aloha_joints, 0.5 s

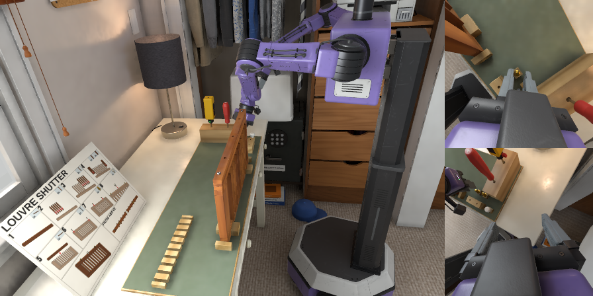R joints 107 64 52 108 -63 -37 -9, 532 -210 202, 32 50 -81, 76 -64 -10, 94. L joints 96 4 46 86 -76 -78 166, 502 87 80, 22 36 -91, 85 -53 0, 23. Torso joints 841. Base. Camera 5 1208 746, 40 -77 -50, -91 -41 -9
[1.676, 0.073, 0.801, 1.499, -1.319, -1.366, 2.897, 0.25, 1.860, 1.111, 0.908, 1.886, -1.101, -0.642, -0.154, 1.00, 0.841, 0.000, 0.000, 0.000]

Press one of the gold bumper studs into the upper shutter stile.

[1.585, 0.057, 0.776, 1.417, -1.385, -1.319, 2.880, 0.25, 1.853, 1.108, 0.908, 1.883, -1.105, -0.635, -0.157, 1.00, 0.844, 0.000, 0.000, 0.000]
